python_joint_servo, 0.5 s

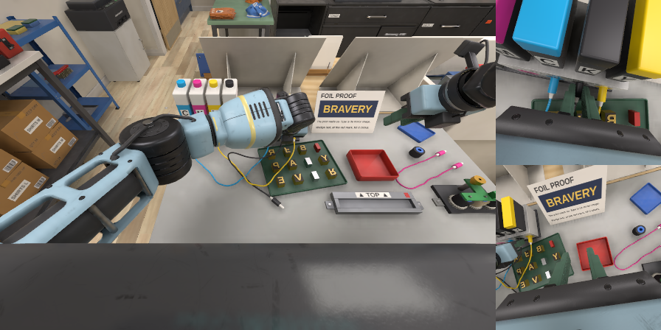R joints 123 75 -94 121 76 -75 48, 491 -366 204, 50 0 -87, 0 -100 0, 32. L joints 96 -11 -89 56 50 -75 72, 597 -117 40, 49 -1 -87, -1 -100 0, 13. Torso joints 464. Base. Head 0 54. Camera 149 0 492, 58 0 -81, 0 -100 0
right.servo_j([2.141, 1.315, -1.641, 2.114, 1.324, -1.310, 0.836])
right.gripper.move(0.032)
left.servo_j([1.675, -0.199, -1.554, 0.983, 0.867, -1.317, 1.257])
left.gripper.move(0.013)
torso.move(0.464)
base.move(0.000, 0.000, 0.000)
head.move(0.000, 0.948)

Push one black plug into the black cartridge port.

left.gripper.move(0.027)
head.move(0.000, 0.947)
